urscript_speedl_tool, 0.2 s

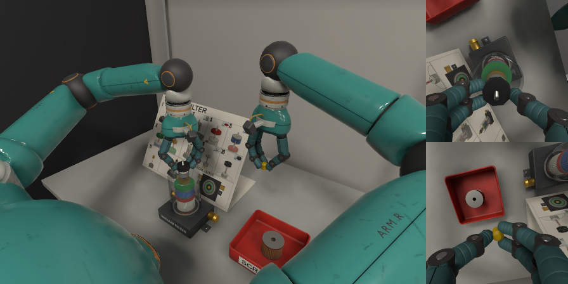R 126 322 465, 0 100 0, -70 0 72, 5, tips 0 -13 145, 12 9 146, -12 8 147. L -81 363 520, -1 100 0, -90 -1 -43, 28, tips 0 23 145, 12 -23 146, -12 -20 146. Base. Camera 563, 0 50 87, 100 0 0

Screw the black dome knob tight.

speedl(in_tool([0.000, 0.000, 0.000, 0.00, 0.00, 0.00]), a=5) # right
rq_move(255) # right
set_thumb([0.000, 0.000, 0.000]) # right
set_index([0.000, 0.000, 0.000]) # right
set_middle([0.000, 0.000, 0.000]) # right
speedl(in_tool([0.000, 0.000, -0.002, 0.00, 0.00, 0.00]), a=5) # left
rq_move(198) # left
set_thumb([0.000, 0.061, 0.020]) # left
set_index([0.000, -0.049, 0.013]) # left
set_middle([0.000, -0.046, 0.013]) # left
set_base([0.000, 0.000, 0.00])
